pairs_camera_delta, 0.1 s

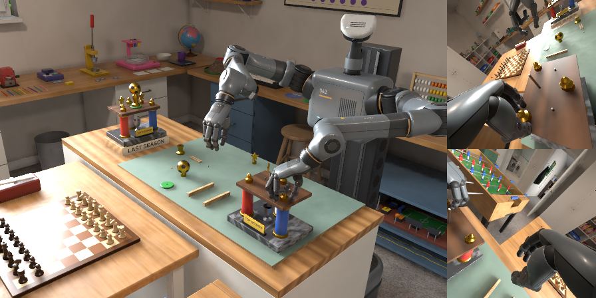R -17 -17 1391, -2 91 41, -54 33 -78, 30, tips 17 24 124, 26 70 124, 6 70 124, -13 40 67. L 181 139 1235, -4 92 40, 99 8 -9, 30, tips 17 -24 123, 26 -70 125, 6 -70 125, -13 -40 67. Base. Camera 799, 2 -91 -40

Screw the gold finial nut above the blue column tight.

R: position x=+0 y=+0 z=+0 rotation rx=+0.0 ry=+0.0 rz=+0.1 grip=-1 thumb thumb_x=+0 thumb_y=+0 thumb_z=+0 index index_x=+0 index_y=+0 index_z=+0 middle middle_x=+0 middle_y=+0 middle_z=+0 ring ring_x=+0 ring_y=+0 ring_z=+0 | L: position x=+0 y=+0 z=+0 rotation rx=+0.3 ry=-17.6 rz=-7.1 grip=+1 thumb thumb_x=+0 thumb_y=+0 thumb_z=+0 index index_x=+0 index_y=-1 index_z=+0 middle middle_x=+0 middle_y=+0 middle_z=+0 ring ring_x=+0 ring_y=+0 ring_z=-1 | base forward=+0 left=+0 turn_left=+0.0
